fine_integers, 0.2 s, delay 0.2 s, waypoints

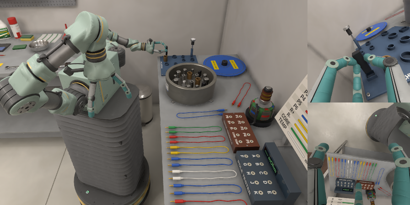R 290 -318 1233, 0 0 -100, 0 100 0, 142, tips 0 -82 147, 71 41 147, -71 41 147. L 188 694 925, 97 24 -9, 24 -97 1, 14, tips 0 21 145, 7 -10 142, -7 -10 142. Base. Camera 667 -841 1707, -28 73 -63, 94 34 -2
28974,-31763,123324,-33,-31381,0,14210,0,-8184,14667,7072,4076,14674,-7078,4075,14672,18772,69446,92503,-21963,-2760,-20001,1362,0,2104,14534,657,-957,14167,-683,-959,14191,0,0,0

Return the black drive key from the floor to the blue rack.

28990,-31813,123311,-36,-31388,-12,14210,0,-8180,14669,7073,4070,14675,-7073,4070,14675,18756,69497,91428,-21785,-2740,-20080,0,0,902,14020,316,-246,13857,-299,-245,13857,1,-99,-1
